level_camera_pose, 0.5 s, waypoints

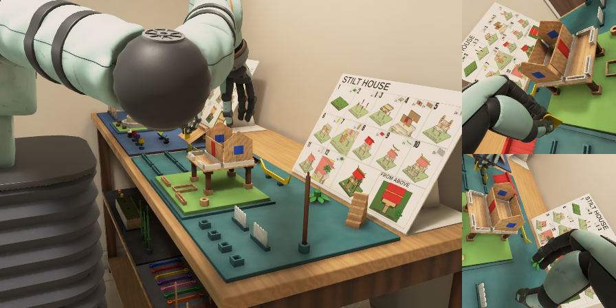R 11 160 785, 0 100 1, 48 -1 88, 40, tips 13 13 104, 18 66 105, 3 65 106. L -112 257 1098, 6 100 -2, -95 6 30, 0, tips 13 -32 104, 17 -42 105, 4 -43 105. Base. Camera 388, 0 28 96, 100 0 0
R503540446500600501548499588040t500500500i500500500m500500500 L472564524506600498405506530000t500500500i500500500m500500500 B500500500

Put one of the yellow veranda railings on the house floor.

L472561512505600495431507572000t501491497i500502498m500502499
